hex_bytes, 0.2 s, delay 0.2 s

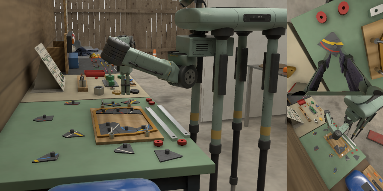R -88 362 1685, 0 100 -1, -15 -1 -99, 26. Base. Camera 428, 0 22 97, 100 0 0

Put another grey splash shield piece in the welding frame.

82B80385B800800800C91800800800
